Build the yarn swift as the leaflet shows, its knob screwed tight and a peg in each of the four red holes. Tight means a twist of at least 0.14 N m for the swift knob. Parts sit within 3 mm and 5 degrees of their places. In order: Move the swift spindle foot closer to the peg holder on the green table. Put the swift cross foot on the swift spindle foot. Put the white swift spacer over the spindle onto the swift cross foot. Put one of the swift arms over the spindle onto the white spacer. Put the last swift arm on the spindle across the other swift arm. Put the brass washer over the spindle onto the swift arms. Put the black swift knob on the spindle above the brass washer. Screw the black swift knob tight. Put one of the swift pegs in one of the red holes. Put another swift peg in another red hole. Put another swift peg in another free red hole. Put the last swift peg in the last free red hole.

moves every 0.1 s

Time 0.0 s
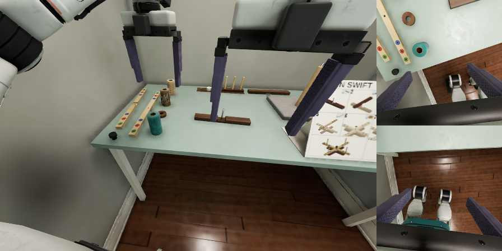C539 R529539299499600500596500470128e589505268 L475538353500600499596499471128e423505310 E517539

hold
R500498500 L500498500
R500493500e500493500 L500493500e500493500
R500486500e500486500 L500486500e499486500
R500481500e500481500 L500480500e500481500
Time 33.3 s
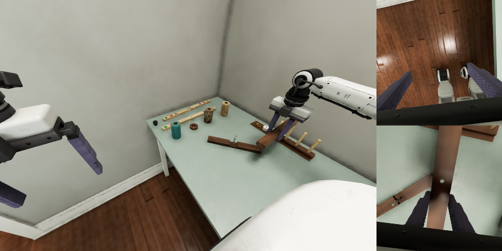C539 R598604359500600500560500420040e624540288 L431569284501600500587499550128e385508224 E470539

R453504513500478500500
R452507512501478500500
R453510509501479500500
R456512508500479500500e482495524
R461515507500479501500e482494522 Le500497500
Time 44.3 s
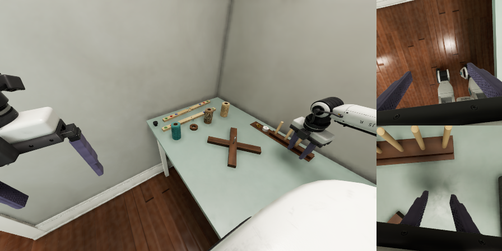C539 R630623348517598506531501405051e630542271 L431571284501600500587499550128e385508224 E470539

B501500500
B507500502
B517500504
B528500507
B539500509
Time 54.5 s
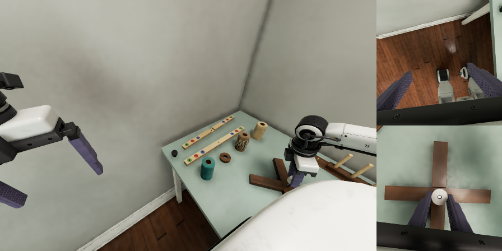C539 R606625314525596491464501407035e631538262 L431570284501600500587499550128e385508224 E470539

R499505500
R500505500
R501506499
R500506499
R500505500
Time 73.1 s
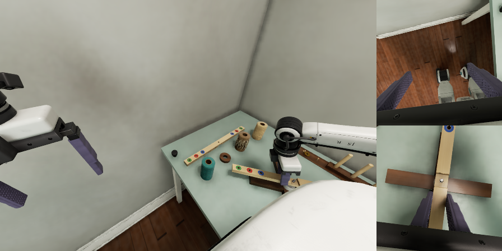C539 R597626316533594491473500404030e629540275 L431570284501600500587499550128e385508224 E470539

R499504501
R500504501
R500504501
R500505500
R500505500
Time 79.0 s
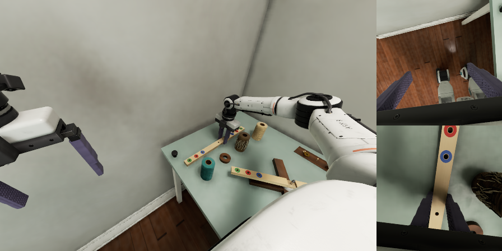C539 R552640385500600501559501419030e589548324 L431571284501600500587499550128e385508224 E470539

R499467501500499500500
R500461500499497500500
R501455498499494500500
R503451495500492500500e511481494 Le501500500
R512456488500491500500
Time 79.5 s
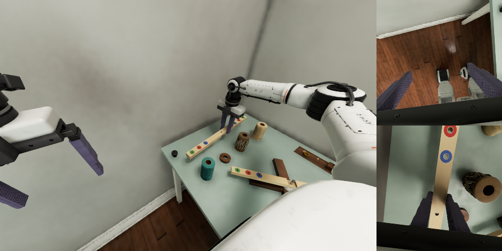C539 R552617384500600501566501424030e593539322 L431570284501600500587499550128e385508224 E470539

R522464481499491500500
R530477474499491500500
R534489467499491500500
R537497463499491500500
R538500461499491500500
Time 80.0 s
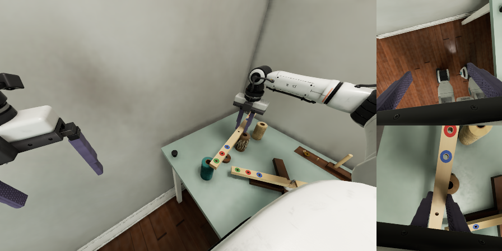C539 R569605369500600501578501438030e612538307 L431570284501600500587499550128e385507224 E470539

R537499460499491500500
R536498460499492500500
R536499460499492500500e523510455
R536502461499491500500e520511454
R535502462499491500500e516510454
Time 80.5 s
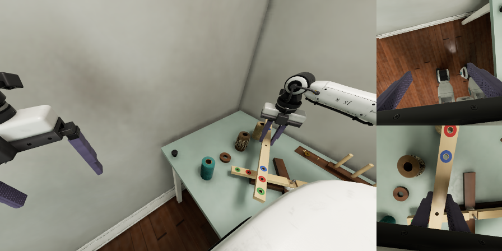C539 R589605347500600501588501452030e627542281 L431570284501600500587499550128e385507224 E470539

R533502462499491500500e512508455
R531504461499491500500e509507453
R530508462499491500500e505506454
R524517466499492500500e502505459
R517525473499493500500e500503468
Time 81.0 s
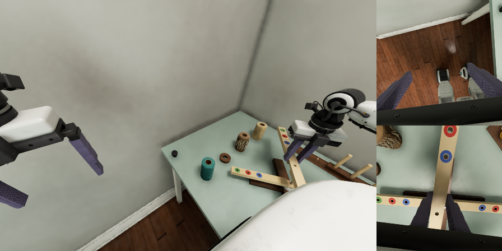C539 R605610327499600501595501469030e631547255 L431570284501600500587499550128e385508225 E470539

R509526485499495500500e500502482
R503521496e500501497
R501512500
hold
R500499500500500500500
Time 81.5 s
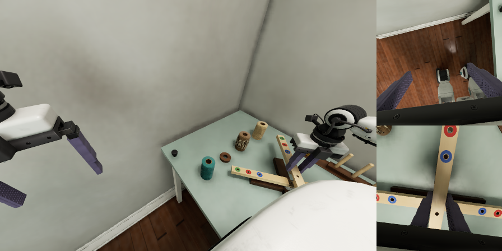C539 R608619323499600500596501473030e631546251 L431569284501600500587499550128e385507224 E470539

R500499500
R500500500
R500502499
R501503499500499500500
R501503499
R501504499
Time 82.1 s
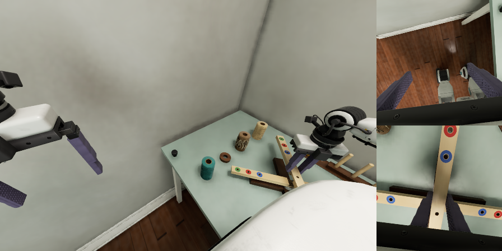C539 R608620322499600500597501474030e631546250 L431569284501600500587499550128e385507224 E470539

R501504500
R501504500
R500504500
R499505500
R499505500
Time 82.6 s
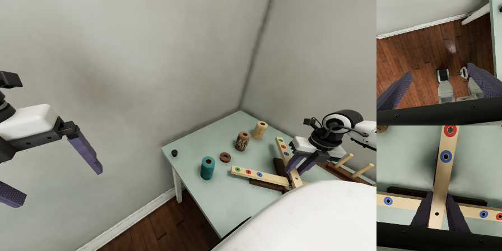C539 R608623322499600500597501474030e631546251 L431569284501600500587499550128e385507224 E470539

R500504500
R500504500
R499504500
R500504500
R500504500
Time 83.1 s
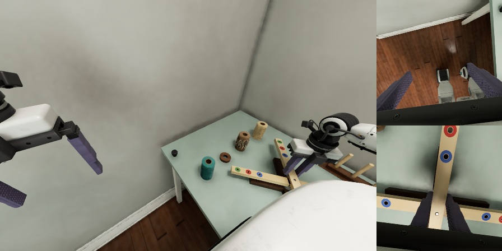C539 R608625322499600500597501474030e631546251 L431569284501600500587499550128e385507224 E470539

R500504500
R500505500e499504501
R500505499
R500505500
R500505500
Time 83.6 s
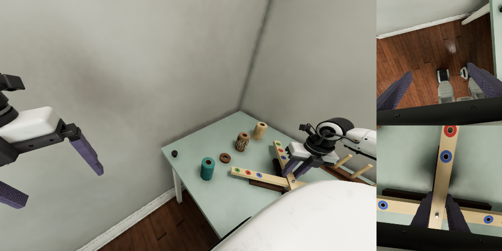C539 R608630322499600500597501474030e631548251 L431571284501600500587499550128e385508224 E470539

R500504500
hold
hold
R500500500500500500516
hold
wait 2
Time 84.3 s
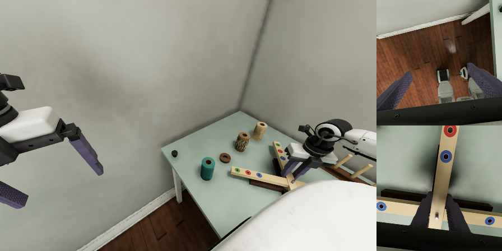C539 R608631322499600500596501474036e631548252 L431571284501600500587499550128e385508224 E470539

hold
hold
R500498500500501500500
R500485500500504500500
R500472500499509500500e500499499
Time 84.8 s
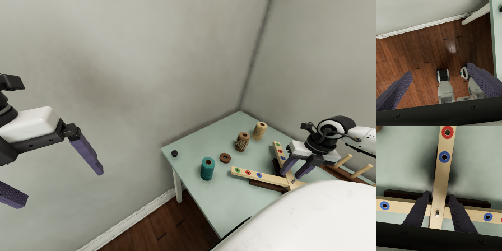C539 R608626322499600500595501469046e631548251 L431571284501600500587499550128e385508224 E470539

R500466499498517501500e500501500
R500465500497524502500e500500503
R503464502497527502500e500499506
R507465505497527502500e500498509
R511468507497527502500e501491510
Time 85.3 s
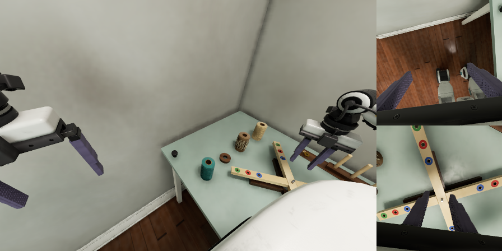C539 R611606324495600497571501430046e631548253 L431571284501600500587499550128e385508224 E470539

R515470510497527502503e502481510
R519472512497527503500e502477509
R520475514498527503500e500481510 Le500499500
R521478516499527503495e499487511
R523481517499527503494e499487510
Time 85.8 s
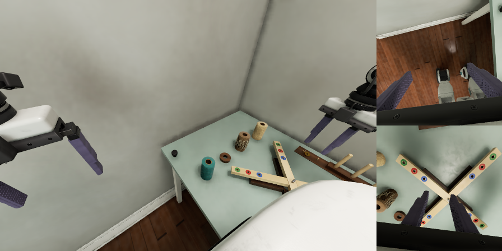C539 R622591331487599497525501403049e632537259 L431570284501600500587499550128e385507224 E470539

R527486519500527503500e499490512
R530491521500527502500
R531496521500527502500
R531501521501527503500
R530505522502527503500
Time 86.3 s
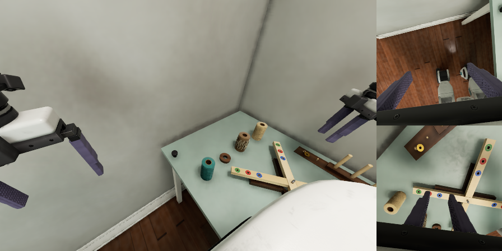C539 R638589343481598506473500404043e631535267 L431571284501600500587499550128e385508224 E470539

R529509521501527502500
R528514521501527501500
R527519520502527501500e497507511
R526522518503527501500
R524524517503527501500
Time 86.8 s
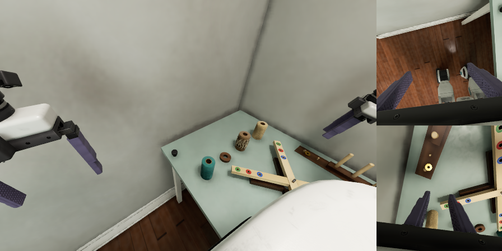C539 R653597353482597518428500431043e629536275 L431569284501600500587499550128e385507224 E470539

R522526516503527501500
R519530514503527501500
R515533510504528501500
R511535507504527500500
R507535503503526500500
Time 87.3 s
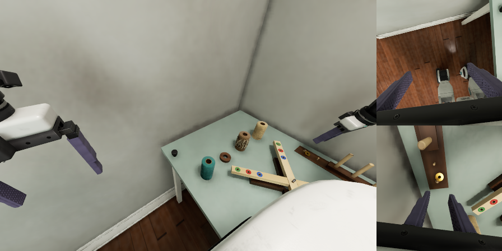C539 R661615359493595530403500476043e629538276 L431569284501600500587499550128e385507224 E470539

R504534501503524500500e503505489 Le499500500
R503528499502515500500
R501521500501506500500
R500511500
hold
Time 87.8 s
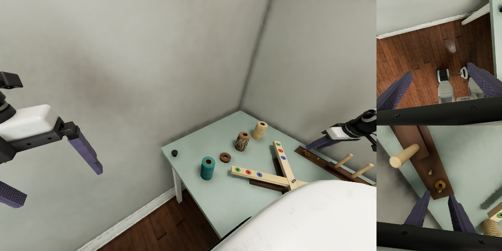C539 R662627359499594533400500496043e629540274 L431570284501600500587499550128e385508224 E470539

R500500499
hold
hold
hold
R500508500501500500500
R500517499502500500500
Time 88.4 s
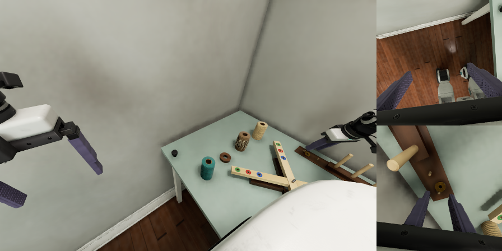C539 R662629359499594534400501496043e629540274 L431570284501600500587499550128e385507224 E470539

R500521500
R500520500
R500518500
R499514500
R500508500
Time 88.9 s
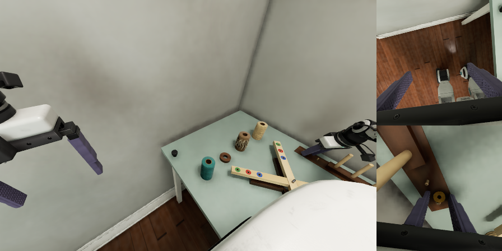C539 R662639359499594535400501496043e628543277 L431570284501600500587499550128e385507224 E470539

hold
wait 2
R500500500500500500460
R500501500500500500460
R500501500500500500460
R500500500500500500465
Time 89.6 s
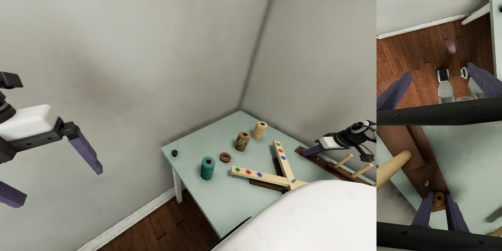C539 R662639359499594535400501496028e628543278 L431570284501600500587499550128e385507224 E470539

hold
hold
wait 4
R498488499499498500500
R493475497498495500500
R480471489497488500500e506491479
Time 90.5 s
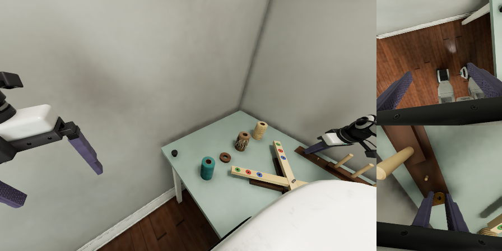C539 R660632358497594533401501490027e629541275 L431570284501600500587499550128e385508224 E470539

R467470481495482500500e507491472
R459469474493478499500
R456470468492476498500
R455474464492475498500
R454479462493475497500e501490474
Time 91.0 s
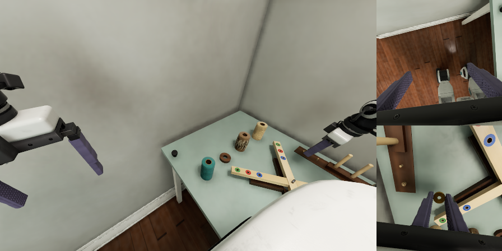C539 R637617342491598518414502448027e631534259 L431570284501600500587499550128e385508225 E470539

R455483460493475497500
R455486459493475497500
R455491458493475496500
R455496458494475495500e497491482
R460507463495476495500e498496488
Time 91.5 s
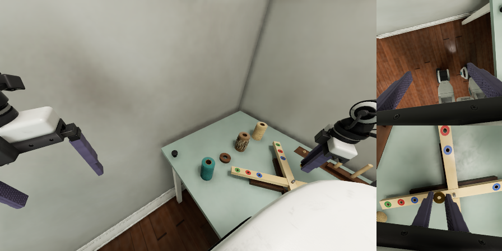C539 R613611319497600505448502415027e630527246 L431570284501600500587499550128e385508225 E470539

R469517471496480496500
R482522483497487498500
R493521494498493500500
R499513499
R500504500500500500500
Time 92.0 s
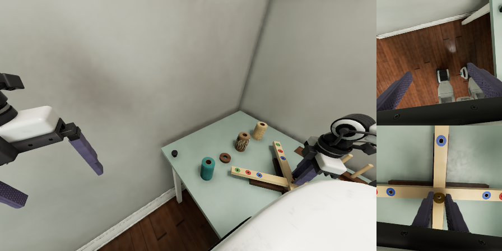C539 R607621313500600500463500407027e630526247 L431570284501600500587499550128e385508224 E470539

hold
hold
hold
R500502500
R500504500
R499505500
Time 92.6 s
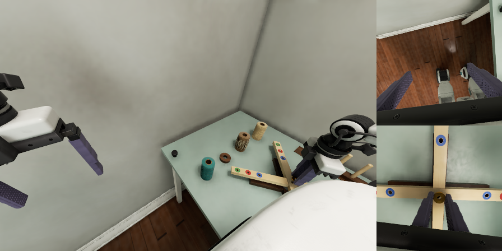C539 R606621313500600500463500407027e630527248 L431570284501600500587499550128e385508224 E470539

R499505500
R499505500
R500500500
hold
hold
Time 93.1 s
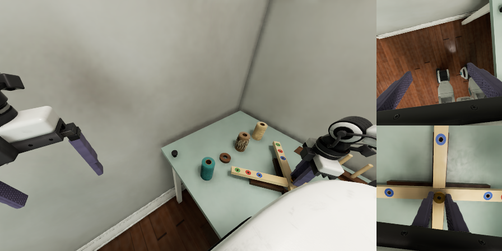C539 R606622313500600500463500407027e630526248 L431570284501600500587499550128e385508224 E470539

hold
hold
hold
R500495500
R501491500
hold
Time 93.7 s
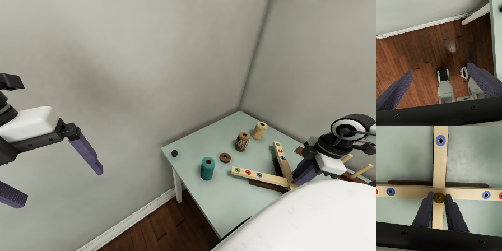C539 R606620313500600501463500407027e630526247 L431570284501600500587499550128e385508224 E470539

R500498500
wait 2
R500501500
R501503501
R501505502
R500506501
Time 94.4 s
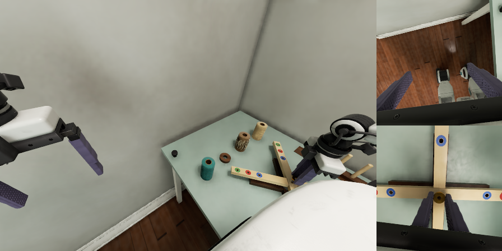C539 R607621314500600500463500407027e630526248 L431570284501600500587499550128e385508224 E470539

R499506500
R499506500
R499505500
R499505500
R500505500
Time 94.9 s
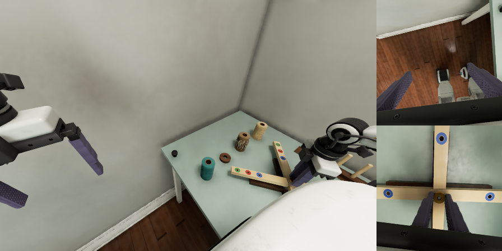C539 R606624314500600500463500407027e630526249 L431570284501600500587499550128e385508224 E470539

R500505500
R500505500
R500500500
hold
hold
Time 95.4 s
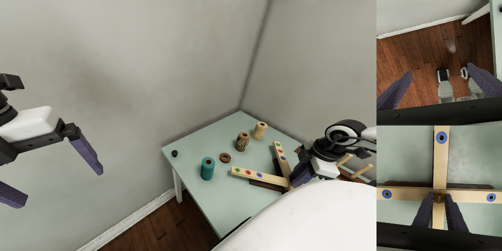C539 R606625314500600500463500407027e630526250 L431570284501600500587499550128e385508224 E470539

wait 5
R500501501
hold
R499501501
hold
R499501500
R499501499
hold
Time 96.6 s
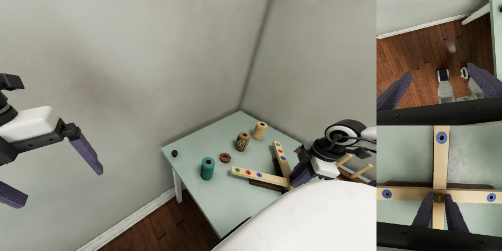C539 R606625314500600501463501407027e631526250 L431570284501600500587499550128e385508224 E470539

R500501499
R501501499
hold
R501501501
hold
R500501501
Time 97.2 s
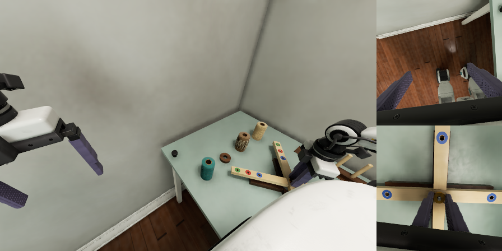C539 R606626314500600500463500407027e631526250 L431570284501600500587499550128e385508224 E470539

hold
R499500500
hold
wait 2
R500501500
R500503500
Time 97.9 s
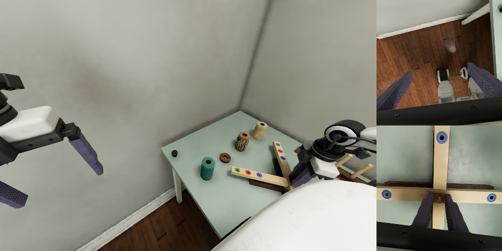C539 R606626314500600500463500407027e631526250 L431570284501600500587499550128e385508224 E470539

R500504500
R500504500
hold
hold
R500500500
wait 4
R500500500500500500515
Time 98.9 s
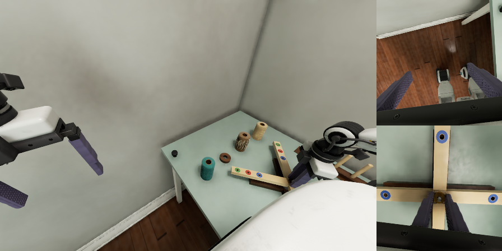C539 R606627314500600500463500407027e631526251 L431570284501600500587499550128e385508224 E470539

hold
hold
hold
hold
hold
R498495501500499500500
